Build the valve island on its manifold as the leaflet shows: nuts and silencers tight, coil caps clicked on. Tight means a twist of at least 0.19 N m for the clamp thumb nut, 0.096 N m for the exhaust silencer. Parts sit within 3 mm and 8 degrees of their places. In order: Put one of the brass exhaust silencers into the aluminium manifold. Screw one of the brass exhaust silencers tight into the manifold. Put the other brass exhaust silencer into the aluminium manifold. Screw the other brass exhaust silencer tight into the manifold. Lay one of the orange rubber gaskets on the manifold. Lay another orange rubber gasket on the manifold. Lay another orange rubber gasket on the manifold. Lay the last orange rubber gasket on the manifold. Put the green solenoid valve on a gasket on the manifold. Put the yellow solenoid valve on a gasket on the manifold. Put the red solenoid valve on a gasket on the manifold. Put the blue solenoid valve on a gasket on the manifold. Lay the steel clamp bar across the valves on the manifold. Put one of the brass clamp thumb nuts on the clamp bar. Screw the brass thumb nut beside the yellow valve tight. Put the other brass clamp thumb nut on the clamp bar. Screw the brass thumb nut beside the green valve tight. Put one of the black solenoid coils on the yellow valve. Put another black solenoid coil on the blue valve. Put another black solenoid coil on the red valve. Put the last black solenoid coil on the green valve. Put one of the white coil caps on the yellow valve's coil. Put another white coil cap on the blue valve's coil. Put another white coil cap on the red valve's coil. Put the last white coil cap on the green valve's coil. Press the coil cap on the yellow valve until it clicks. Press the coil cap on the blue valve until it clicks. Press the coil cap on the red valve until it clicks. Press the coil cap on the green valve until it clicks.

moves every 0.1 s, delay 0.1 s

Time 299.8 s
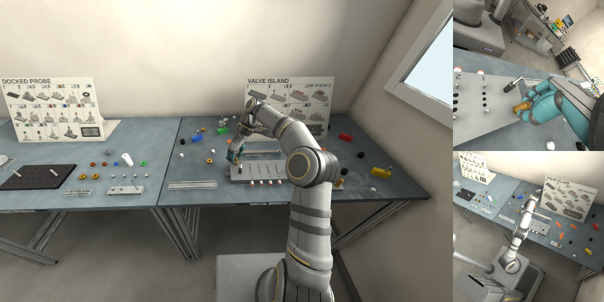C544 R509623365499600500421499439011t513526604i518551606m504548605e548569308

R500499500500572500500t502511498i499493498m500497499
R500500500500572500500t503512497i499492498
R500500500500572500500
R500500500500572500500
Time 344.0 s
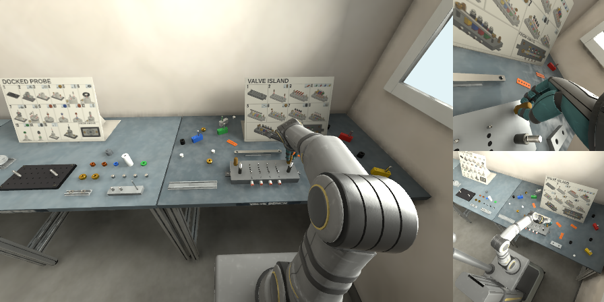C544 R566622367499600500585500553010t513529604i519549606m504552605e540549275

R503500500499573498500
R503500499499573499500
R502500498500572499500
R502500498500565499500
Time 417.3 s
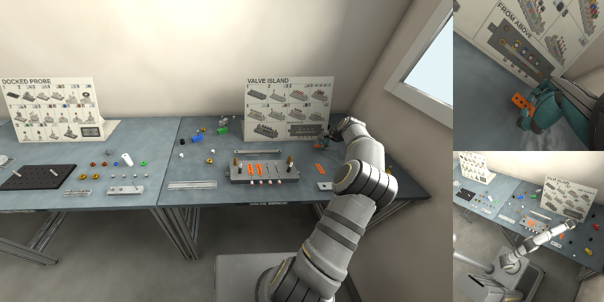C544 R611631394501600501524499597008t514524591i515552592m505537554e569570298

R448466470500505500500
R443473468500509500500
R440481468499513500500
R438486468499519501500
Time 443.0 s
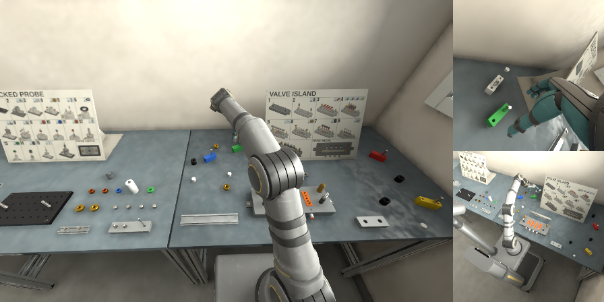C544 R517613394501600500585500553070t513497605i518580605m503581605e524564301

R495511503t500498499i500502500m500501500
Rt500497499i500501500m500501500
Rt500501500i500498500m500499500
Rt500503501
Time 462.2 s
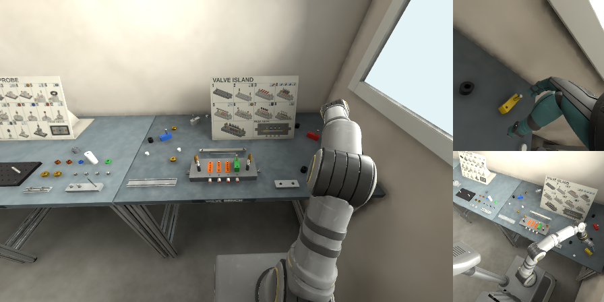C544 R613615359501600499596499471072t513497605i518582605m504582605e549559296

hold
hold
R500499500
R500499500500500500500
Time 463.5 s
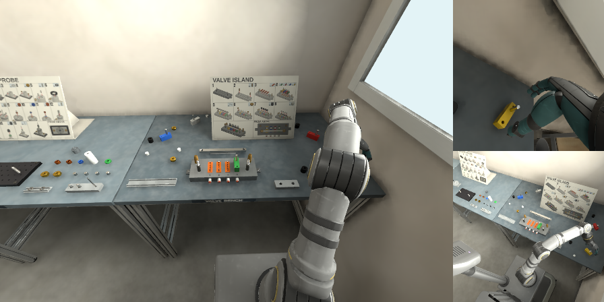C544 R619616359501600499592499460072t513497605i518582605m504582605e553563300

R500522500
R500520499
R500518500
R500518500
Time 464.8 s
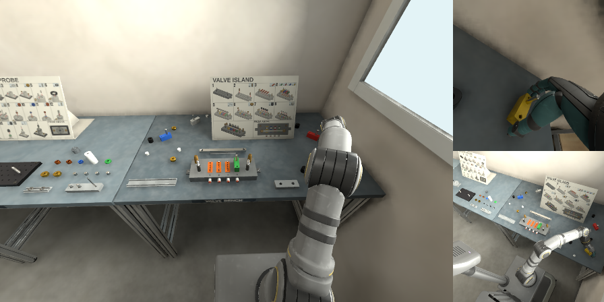C544 R619631358501600499591499458070t513498605i517580605m504581605e553565303

Rt500504500i500495500m500495500
Rt499504500i500495500m500495500
Rt499504500i500495500m500495500
Rt500504500i500495500m500495500
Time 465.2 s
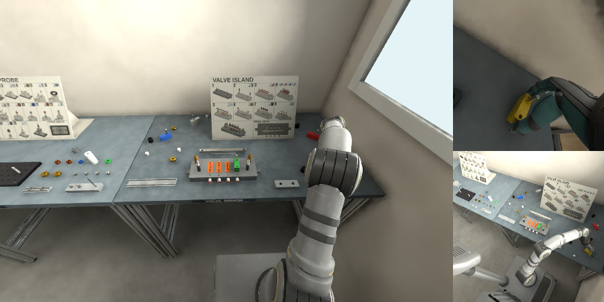C544 R619631358501600499591499458059t513503605i517574605m504574605e553565303

Rt500504500i500495500m500495500
Rt500504500i500495500m500495500
Rt500499500i500499500m500499500
Rt500506500i500497500m500499500
Rt501512500i500494500m500498500
Rt501516499i500492499m500496499
Rt501514499
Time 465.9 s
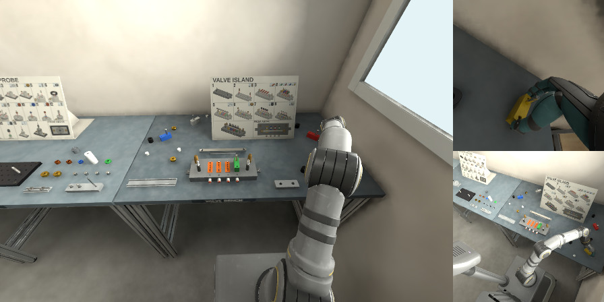C544 R619631358501600499591499458052t513506605i518570605m504571606e553565303

Rt500514499i500490499m500494499
hold
hold
hold
hold
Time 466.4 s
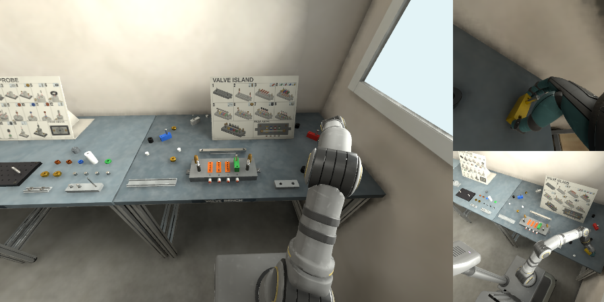C544 R619631358501600499591499458051t513506605i518570605m504570605e553565303

R499500500
hold
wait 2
R498493500500499500500
R494486500500497500500
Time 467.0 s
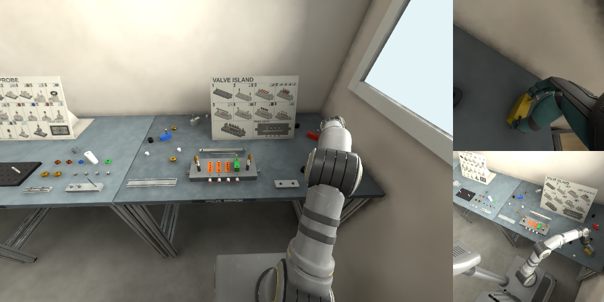C544 R619631358501600499591499458051t512506605i518570605m504570605e553565303

R482478500500492500500
R470474500500487500500
R456468501500482500500
R446466500500478500500
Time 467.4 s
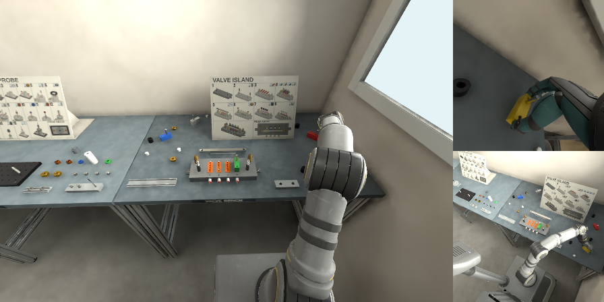C544 R612624358501600499594498467051t512506605i518570605m504570605e550561299

R438471500500474500500
R433479500500472500500
R431485501499471501500
R431488502499470501500
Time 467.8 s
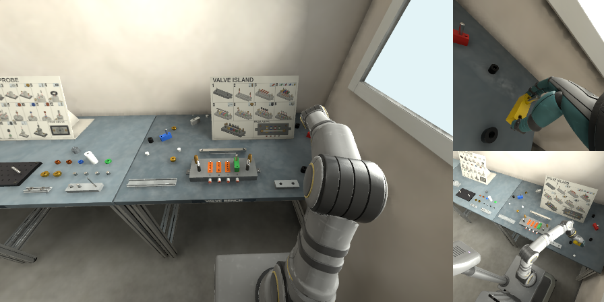C544 R592615359502600500600498496051t512506605i518570605m504570605e542553286

R431488502499470501500
R431488502500470500500t502514499
R431487502500470500500
R430488501500470500500
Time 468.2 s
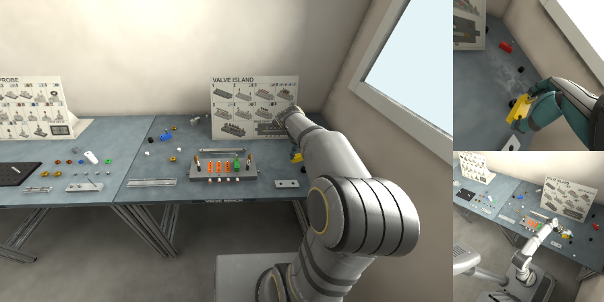C544 R569611360502600500595498531051t513506605i518570605m504570605e539549274

R431488501500470501500
R432488501499470501500
R432489502499470501500
R431490501499470501500
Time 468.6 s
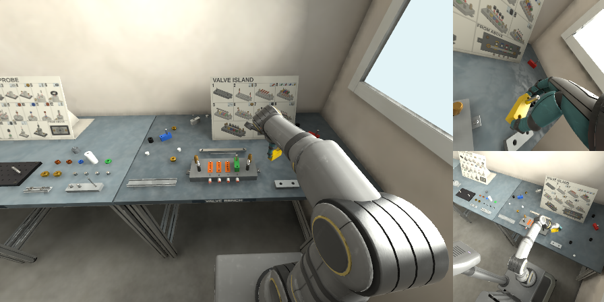C544 R545607361502600500579498562051t514506605i518570605m503570605e538548266

R430493501500470501500
R430496501500470501500
R430498502500470500500
R430501502500470500500
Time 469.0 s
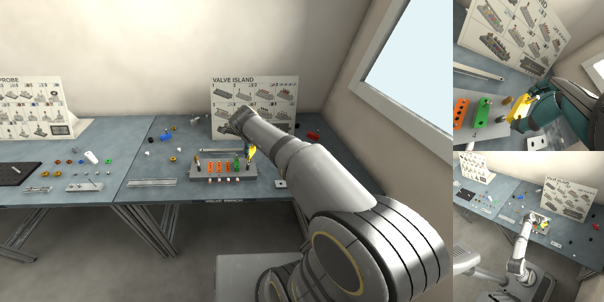C544 R521605362502600501553499585051t514506605i518570605m503570605e537548264

R432510502500471501500
R437522501500472501500t500514499i499490499
R443529501500474501500
R449530500500477501500
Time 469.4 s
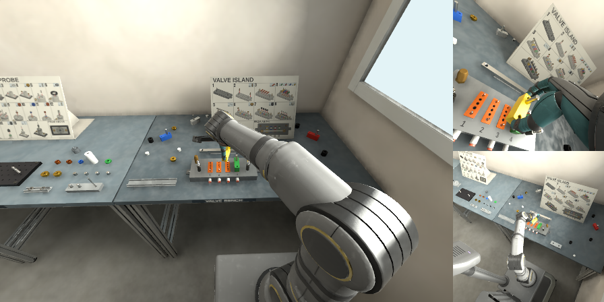C544 R498609363502600501522499598051t513506605i518570605m503570605e534548268

R460526500500482501500
R471520500500487501500
R484512500500492501500
hold
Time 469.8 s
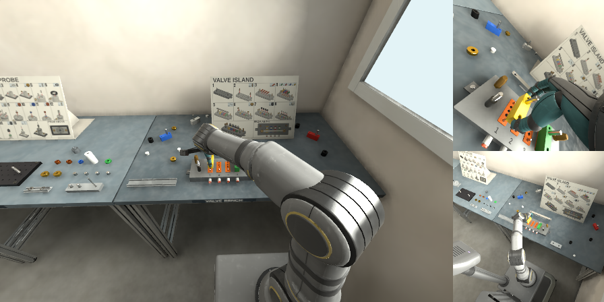C544 R485618363501600501501499600051t513506605i518570605m503570605e531549274

hold
hold
R501500501
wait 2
Rt499514499m501495499
hold
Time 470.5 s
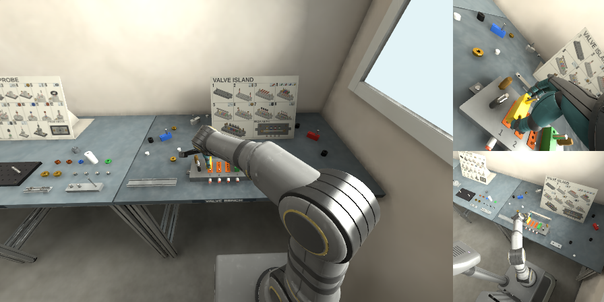C544 R484619363500600501499499600051t513506605i518570605m503570605e531550275

hold
hold
hold
hold
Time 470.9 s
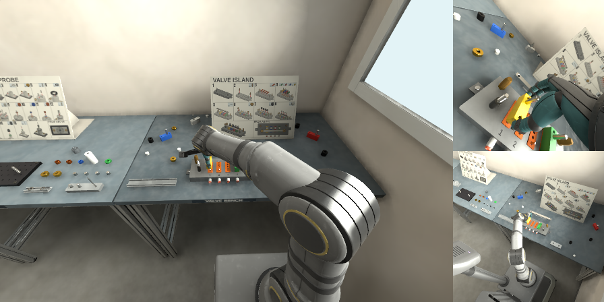C544 R484619363500600501499499600051t512506605i518570605m504570605e531550275

hold
R503501501500501500500
R504502501
R504504501
R502506500500501500500
R501507500
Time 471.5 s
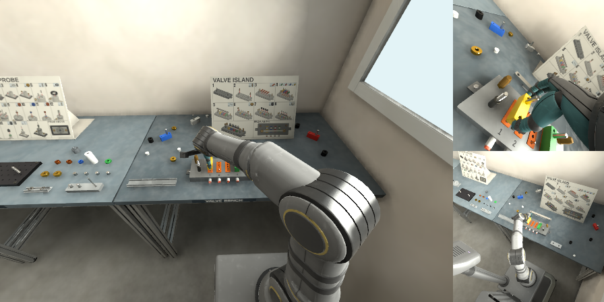C544 R484620363500600501500499600051t512506605i518570605m504570605e531550275

R500507500t502514499
R500506501
R500506501
R501505501
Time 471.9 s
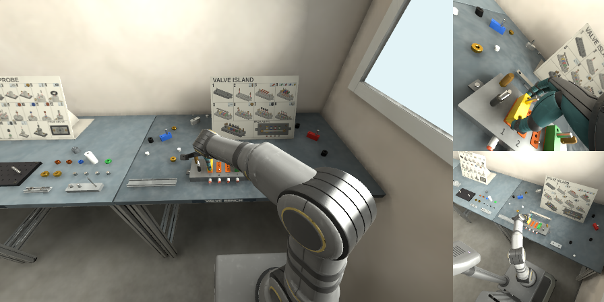C544 R484622363501600501501499600051t513506605i518570605m504570605e530550275

R501505500
hold
hold
hold
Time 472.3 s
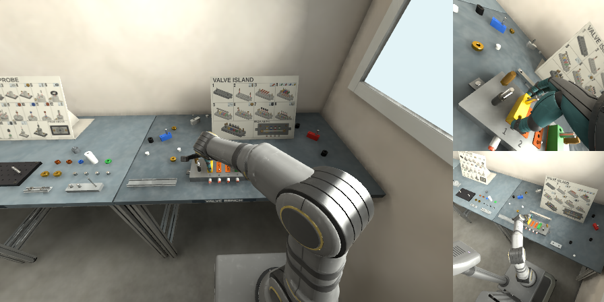C544 R484624363501600501501499600047t513509605i518567605m504568605e530550276

Rt500514498i500490499m499494499
hold
hold
Rt501515499
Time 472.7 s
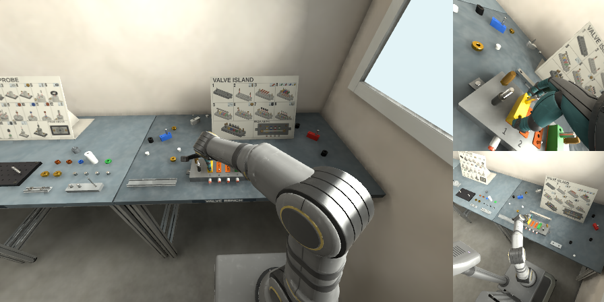C544 R484624363501600501501499600046t512509604i518567605m503567605e530550276

hold
Ri499488499m501498500
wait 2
Rt502512499i499490499m501499500
Rt501504500i500496500m500499500
Rt500501500i500499500m500501500
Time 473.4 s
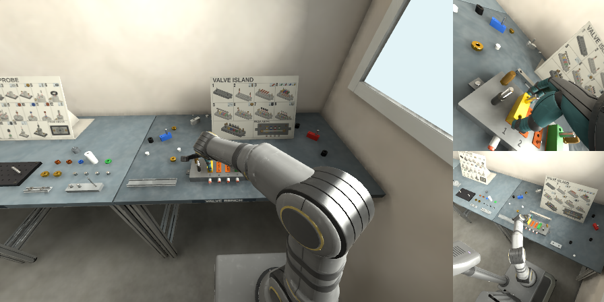C544 R484624363501600501501499600048t512507605i518570606m503565605e530550276

Rt500499500i500501500
Rt500499500i500501500m500502500
Rt500498500i500502500m500503500
Rt500495500i500505500m500509500
Rt500492500i500509500m501515500
Rt501495500i500506500m502516500
